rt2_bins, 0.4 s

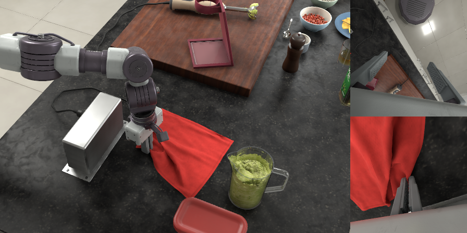R 561 -565 -4, 4 -5 -100, -83 -56 0, 5. L 446 -14 317, 0 0 -100, 0 100 0, 104. Camera 325 -1323 1025, 26 62 -74, 93 -36 2

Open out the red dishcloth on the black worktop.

0 130 129 128 128 128 128 239 128 128 128 128 128 128 0
